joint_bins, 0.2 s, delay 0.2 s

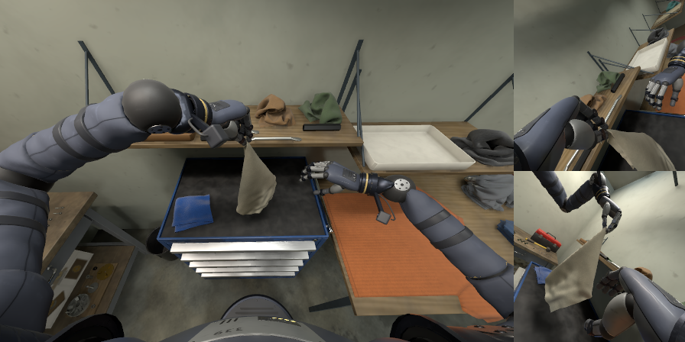R joints 6 56 -15 113 119 -43 -66, 462 -175 1201, 27 59 -76, 30 70 65, 57, tips 15 11 125, 21 83 126, 4 83 125, -12 84 121, -28 85 109. L joints 81 43 -62 129 59 -70 46, 479 32 1376, 26 -22 -94, -72 60 -34, 0, tips 17 -41 125, 23 -54 126, 4 -44 124, -12 -47 122, -28 -49 109. Torso joints 941. Base. Head 0 49. Camera 128 -1 1650, 66 0 -75, 0 -100 0

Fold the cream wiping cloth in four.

121 121 132 125 131 127 117 152 128 128 128 128 128 128 128 128 128 128 128 128 128 128 128 131 127 126 127 129 129 129 0 128 128 128 128 128 128 128 128 128 128 128 128 128 128 128 128 128 128 128 128 128
